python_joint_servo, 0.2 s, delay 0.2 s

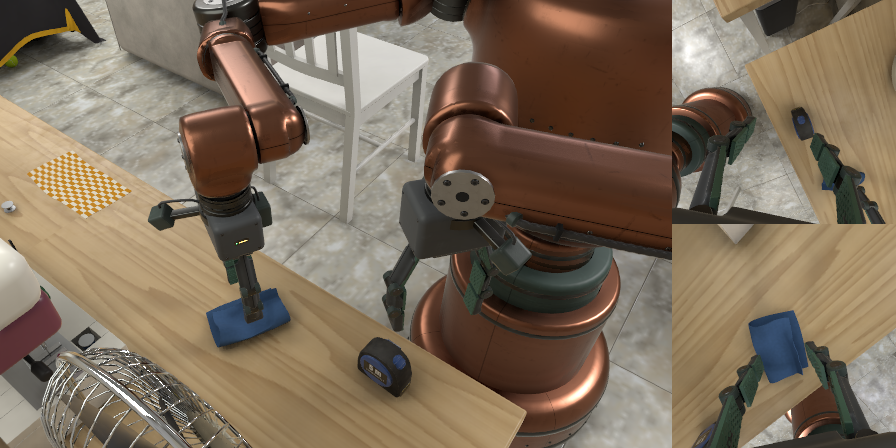R joints 72 60 -54 105 84 -97 86, 641 -254 813, -1 -2 -100, -46 -89 2, 66. L joints 101 42 -71 86 -83 94 -63, 574 12 916, 1 0 -100, 78 -62 0, 85. Torso joints 257. Camera 971 173 1466, -56 -43 -71, -61 80 -1
right.servo_j([1.261, 1.054, -0.948, 1.840, 1.471, -1.695, 1.499])
right.gripper.move(0.066)
left.servo_j([1.758, 0.727, -1.239, 1.496, -1.446, 1.644, -1.093])
left.gripper.move(0.085)
torso.move(0.257)

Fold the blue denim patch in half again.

right.servo_j([1.246, 1.067, -0.940, 1.864, 1.476, -1.683, 1.507])
right.gripper.move(0.072)
